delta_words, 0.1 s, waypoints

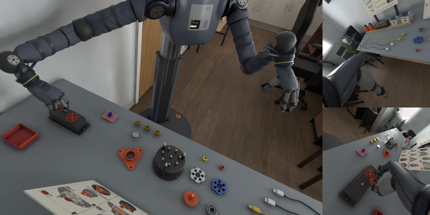R -345 572 516, 0 100 1, 97 0 -22, 19, tips 15 30 124, 24 64 125, 7 63 125, -10 43 56, -22 42 51. L 507 434 531, 0 100 0, -38 0 92, 96, tips 15 12 123, 21 -106 124, 4 -106 125, -13 -107 122, -28 -104 102. Base. Camera 675, 9 70 70, 99 -13 0

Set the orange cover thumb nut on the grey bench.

R right 15 down 3 near 47 cw 24 close 15t501509498i499495499m500497499r500500500l501499501 L right 0 B500500500
